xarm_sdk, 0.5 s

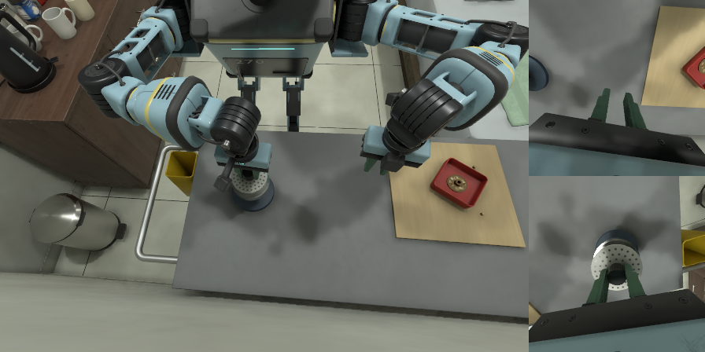R 515 -20 137, 0 0 -100, -12 -99 0, 29. L 506 275 171, 0 0 -100, 21 98 0, 25. Base. Camera 763 59 709, -39 -6 -92, -5 100 -5
right.set_servo_cartesian([515.4, -19.8, 137.3, 179.8, 0.2, -7.0])
right.set_gripper_position(222)
left.set_servo_cartesian([506.4, 274.6, 171.3, -179.9, -0.1, 168.0])
left.set_gripper_position(195)
base.move(0.0, 0.0, 0.0)

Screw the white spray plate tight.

right.set_servo_cartesian([515.2, -19.4, 126.9, 179.9, 0.1, -7.0])
right.set_gripper_position(0)
left.set_servo_cartesian([506.4, 274.4, 171.6, -179.9, 0.0, 168.0])
